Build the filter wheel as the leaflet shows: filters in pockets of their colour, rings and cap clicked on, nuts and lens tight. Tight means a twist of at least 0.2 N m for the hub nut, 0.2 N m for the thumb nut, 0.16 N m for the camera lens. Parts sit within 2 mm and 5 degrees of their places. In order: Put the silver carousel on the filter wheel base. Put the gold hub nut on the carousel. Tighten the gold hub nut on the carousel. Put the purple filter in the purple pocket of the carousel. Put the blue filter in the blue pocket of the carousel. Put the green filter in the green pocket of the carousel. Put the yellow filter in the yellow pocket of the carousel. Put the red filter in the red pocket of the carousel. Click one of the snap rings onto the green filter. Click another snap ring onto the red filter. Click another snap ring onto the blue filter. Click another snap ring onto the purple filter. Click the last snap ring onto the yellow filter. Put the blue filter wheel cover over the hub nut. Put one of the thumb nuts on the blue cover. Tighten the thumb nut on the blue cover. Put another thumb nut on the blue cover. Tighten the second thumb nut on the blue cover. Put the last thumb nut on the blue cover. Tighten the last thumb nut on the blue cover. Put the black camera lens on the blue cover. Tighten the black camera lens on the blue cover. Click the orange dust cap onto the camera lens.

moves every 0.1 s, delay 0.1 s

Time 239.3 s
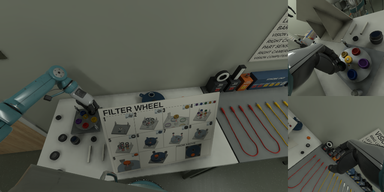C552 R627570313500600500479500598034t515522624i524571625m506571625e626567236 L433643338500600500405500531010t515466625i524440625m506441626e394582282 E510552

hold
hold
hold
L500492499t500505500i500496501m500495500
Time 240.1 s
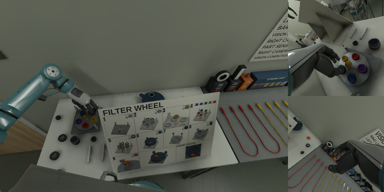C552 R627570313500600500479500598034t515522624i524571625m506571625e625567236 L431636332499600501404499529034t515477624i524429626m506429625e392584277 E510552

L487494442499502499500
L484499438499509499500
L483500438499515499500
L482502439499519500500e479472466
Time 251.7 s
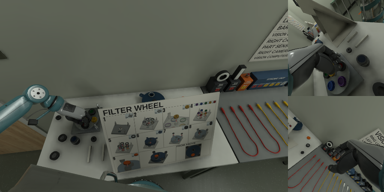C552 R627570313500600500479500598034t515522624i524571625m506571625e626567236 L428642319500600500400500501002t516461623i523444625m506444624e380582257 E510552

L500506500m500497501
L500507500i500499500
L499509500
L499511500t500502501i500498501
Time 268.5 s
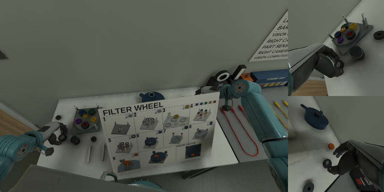C552 R577642346500600500442500582044t515517624i524576625m506576625e593593257 L403651306500600500502500400033t515477624i524429625m507429625e392588211 E510552

Lt500499500i500505500m500505500
Lt501496499i500502499m500502499
Lt502484496i499506498m500506497
Lt503473492i498511497m499510496
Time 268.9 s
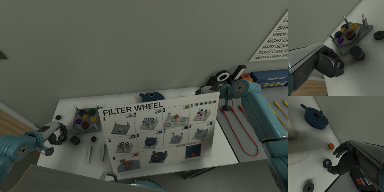C552 R577642346500600500442500582044t515517624i524576625m506576625e593593257 L403651306500600500502500400030t515477624i524432625m507432625e391588211 E510552

Lt503472490i498513496m499512495
L500496500t502473491i498514496m499513495
L500490500i498515496m500514495
L502483503500498500500
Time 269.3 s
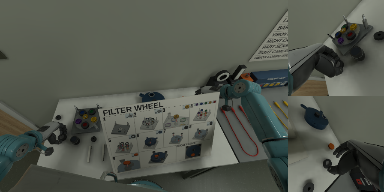C552 R577642346500600500442500582044t515517624i524576625m506576625e593593257 L403650306500600500502500400027t516473624i524432625m506432625e391588211 E510552

L505478507500495500500
L511479514500488500500
L518485522500479500500
L523490529500474500500
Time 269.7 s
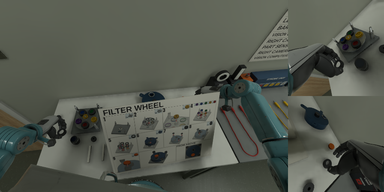C552 R577642346500600500442500582044t515517624i524576625m506576625e593593257 L406642310500600500515500401027t515474624i524432625m506432625e394591213 E510552

L524491531500473500500
L522492529500475500500
L518495523500479500500
L512501515500486501500
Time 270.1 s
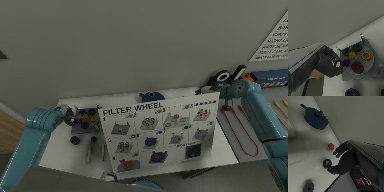C552 R577642346500600500442500582044t515517624i524576625m506576625e593593257 L416638322501600500551500414027t515474624i524432625m506432625e411607229 E510552

L506507507
L502509501
hold
hold
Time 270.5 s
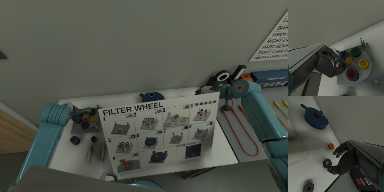C552 R577642346500600500442500582044t515517624i524576625m506576625e593593257 L418641325500600500558500418027t515474624i524432625m506432625e418610235 E510552

hold
L499501500
L499503500
L500505499500500499500
L500505499
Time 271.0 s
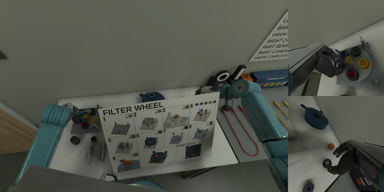C552 R577642346500600500442500582044t515517624i524576625m506576625e593593257 L418642325500600500558500418027t515474624i524432625m506432625e418610234 E510552

L500505500
L500505500
L500505500
L500505500
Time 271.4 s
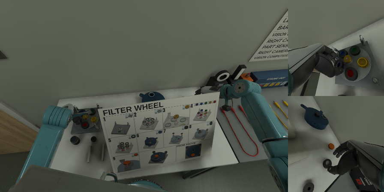C552 R577642346500600500442500582044t515517624i524576625m506576625e593593257 L418644324500600500558500418027t515474624i524432625m506432625e418610234 E510552

L500504500t501473491m500513496
L500504500
hold
hold
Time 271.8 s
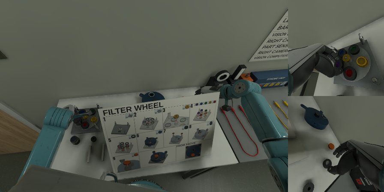C552 R577642346500600500442500582044t515517624i524576625m506576625e593593257 L418645325500600500558500418027t514474624i524432625m507432625e418610233 E510552

Lt502479494i499511497m499510496
Lt501493498i499504499m500504499
Lt500501500i500499500m500499500
Lt500501500i500498500
Lt500501500i500498500m500498500
Lt500502500i500498500m500498500
Lt500504500i499496500m500496500
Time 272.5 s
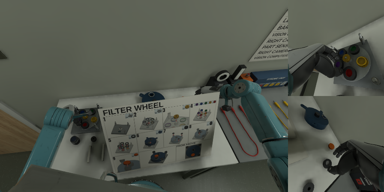C552 R577642346500600500442500582044t515517624i524576625m506576625e593593257 L418646325500600500558500418032t514476624i524430625m506430625e418610233 E510552

Lt501504500m500496500
Li500498500m500497500
Lt501501500m500499500
hold
L500497500
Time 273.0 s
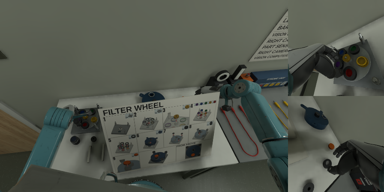C552 R577642346500600500442500582044t515517624i524576625m506576625e593593257 L418646325500600500558500418038t514479624i524427625m506426625e418610233 E510552

L500493500
L500490500m500501500
L500489500
L500493500
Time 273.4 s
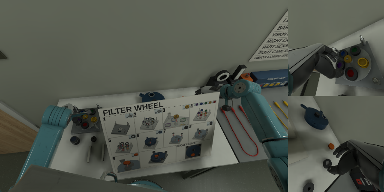C552 R577642346500600500442500582044t515517624i524576625m506576625e593593257 L418643324500600500558500418038t515480624i524427625m506426625e418610234 E510552

hold
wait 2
Lt500495500i500506500m500506500
Lt500489500i500511500m500511500
Lt500489500i500512500m500512500
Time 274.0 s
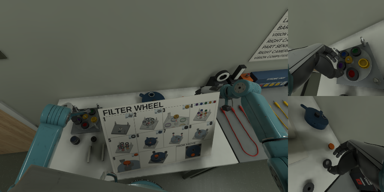C552 R577642346500600500442500582044t515517624i524576625m506576625e593593257 L418641324500600500558500418037t515479624i524428625m506428625e418610234 E510552

Lt500490500i500506500m500506500
Lt500497500i500505500m500505500
Lt500498500
Li499502499m500502499
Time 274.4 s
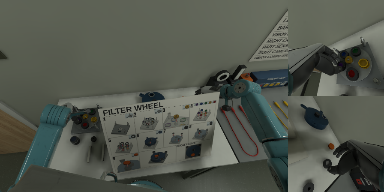C552 R577642346500600500442500582044t515517624i524576625m506576625e593593257 L418641324500600500558500418014t515468624i524438626m506438626e418610234 E510552

Lt501490497i499506498m500506497
L500501500t500499500i500501500m500501500
L500504500t501492498i499504499m500504499
L500507500t501488496i499506498m499505498
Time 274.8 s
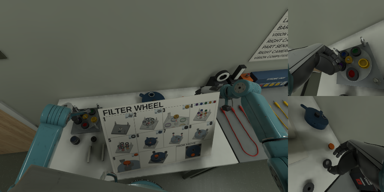C552 R577642346500600500442500582044t515517624i524576625m506576625e593593257 L418642325500600500558500418004t516463623i523443624m506444624e418610234 E510552

L500507500t500502501i500498501m500498501
L501508499t499506502
L501510499i501493502
L501511499t499507502i502493502m500494502e498499499
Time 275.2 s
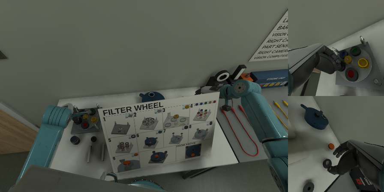C552 R577642346500600500442500582044t515517624i524576625m506576625e593593257 L418643325500600501558501418000t516460623i523446624m506445623e418610234 E510552

Lt500508502i502491502
L501507498t500508502i502490503m501493503
L501501498t500509503i502489504m501492504
L501498498498500500500t500511503i502488504
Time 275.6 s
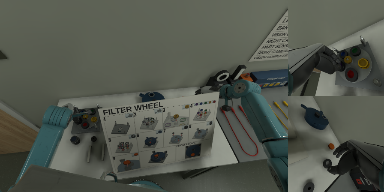C552 R577642346500600500442500582044t515517624i524576625m506576625e593593257 L418643325500600502558501418000t515460623i523445623m506444623e417610234 E510552

Lt500511503i502491503m501494503
Lm500496501
Lt500498500m500497501
L499501501t500495499i499503499m500498501
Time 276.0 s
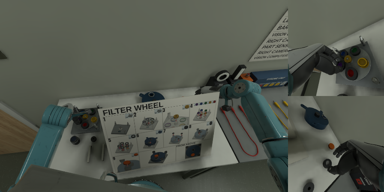C552 R577642346500600500442500582044t515517624i524576625m506576625e593593257 L418642324500600500558500418019t515471626i525435627m507438626e417610234 E510552

R500503500 Lt500499498i499502498m500493500
R499507500 Lt500507499i499496498m500487500
R499511500 L499499500t500510499i499492499m500483499
R499515500 L500495500m500486499
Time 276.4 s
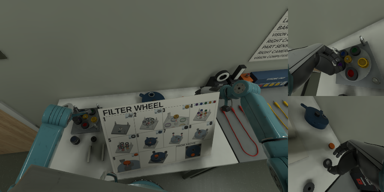C552 R577643346500600500442500582044t515517624i524576625m506576625e592593257 L418643324500600500558500418019t515469624i524436626m507434626e417610234 E510552

R500516500 L500487500m500498499
R500514500 L500479500t500502500i500499500m500505500
R500510500 L500479500
R499507500 L500484500
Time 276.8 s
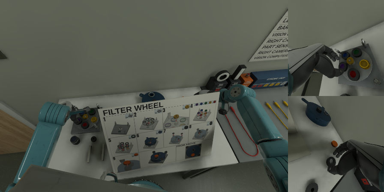C552 R577649346500600500442500582044t515517624i524576625m506576625e591594257 L418637324500600500558500418035t515477624i523429625m507424625e417610236 E510552

R500504500 L500490500m500502500
hold
hold
hold
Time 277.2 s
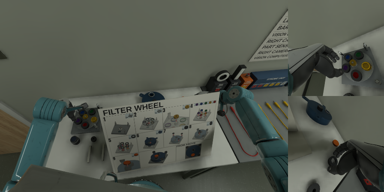C552 R576651346500600500442500581044t515517624i524576625m506576625e590594258 L418633324500600500558500418034t515478624i524429625m507429625e417610237 E510552

hold
Rt500504500i500498500m500497500
Rt500506500i500496500m500495500
Ri500496500
Rt500505500i500496500m500495500
Rt500504500i500496500m500495500
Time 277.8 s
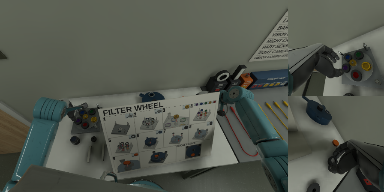C552 R577651346500600500442500582036t515522624i524573625m506572625e590594258 L418633324500600500558500418034t515478624i524429625m507429625e417610237 E510552

Rt500504500i500496500m500495500
Rt500499500i500496500m500501500
Ri500496500m500501500
Rt500507499i500498500m500496499
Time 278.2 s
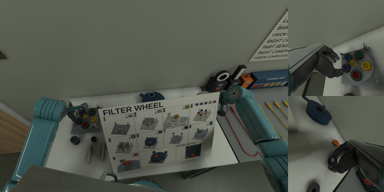C552 R577651346500600500442500582031t515524625i524569625m506569626e590594258 L418633324500600500558500418034t515478624i524429625m507429625e417610237 E510552

Rt501518495i499495498m500491497
R500499500t502520495i499495498m500490497
R500492500t502519495i499493498
R501483500t502519495i499491498m499490496
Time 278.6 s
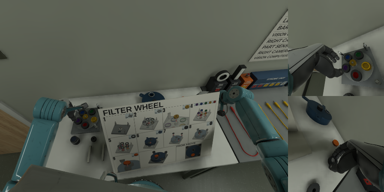C552 R577651346500600500442500582028t515526624i524569625m506568625e590594258 L418633324500600500558500418034t515478624i524429625m507429625e417610237 E510552

R505471497
R511461492
R521453486t501520494i498491498m500489496
R528449482t502523493i498489497m500488496
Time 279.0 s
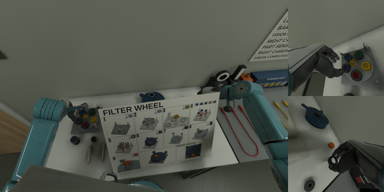C552 R579640344500600500442500582027t516526624i524568625m506568625e595593255 L418633324500600500558500418034t515478624i524429625m507429625e417610237 E510552

R531447480499500500500t502526492i498488497m500487496
R530448480t502527491i498487497m500486495
R527453482
R522461485
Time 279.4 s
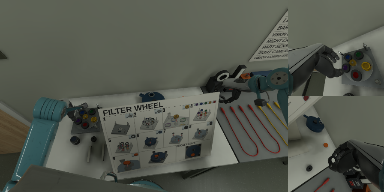C552 R591617336500600500442500582027t516527624i524569625m506568625e606587250 L418633324500600500558500418034t515478624i524429625m507429625e417610237 E510552

R515474490
R509485494
R504493498
R502497499
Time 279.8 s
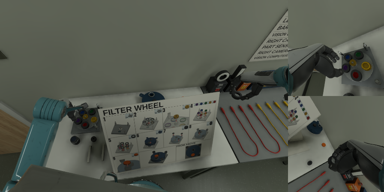C552 R598605331500600500442500582027t516527624i524568625m506568625e612582247 L418633324500600500558500418034t515478624i524429625m507429625e417610237 E510552

hold
hold
hold
B499505505
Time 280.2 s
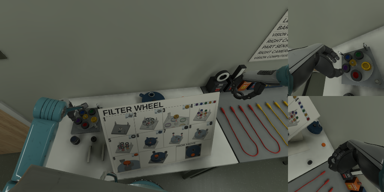C552 R598605331500600500442500582027t516527624i523568625m506568625e612582247 L418633324500600500558500418034t515478624i524429625m507429625e417610237 E510552

B497514513
B494525522
B491534531
B488542538
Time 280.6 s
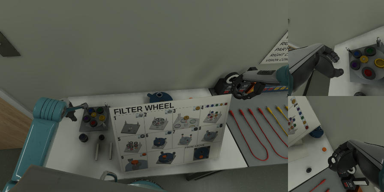C552 R598605331500600500442500582027t516527624i523568625m506568625e614582246 L418633324500600500558500418034t515478624i524429625m507429625e418610238 E510552

B486549544
Rt501526491i499487496 L499500500 B485555550
B484559555
B482562557
